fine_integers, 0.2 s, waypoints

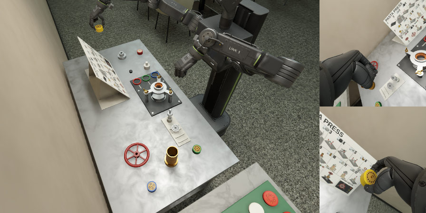R 631 -466 317, 0 0 -100, 100 -6 0, 39, tips 13 15 104, 20 67 105, 5 66 105, -9 36 47, -18 35 43. L 441 167 344, 0 -1 -100, -99 16 0, 0, tips 18 -37 67, 15 -39 104, 5 -37 62, -8 -34 55, -19 -33 50. Base. Camera 816 653 916, -29 -53 -80, -88 48 0
63091,-46633,31693,22844,21550,-67,3885,1262,1479,10418,1986,6656,10532,536,6591,10507,-861,3605,4704,-1832,3516,4274,44120,16741,34376,20344,-23891,73,0,1803,-3732,6734,1462,-3907,10424,472,-3694,6222,-827,-3368,5528,-1855,-3271,5023,0,0,0

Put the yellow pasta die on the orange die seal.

61647,-41623,30515,22329,22101,-71,2426,1344,3271,10022,1893,5632,10343,532,5675,10297,-890,3545,4682,-1800,3516,4265,44100,16752,34383,20345,-23889,77,0,1809,-3743,6743,1409,-4020,10472,476,-3655,6263,-825,-3368,5520,-1853,-3271,5017,4,11,-2
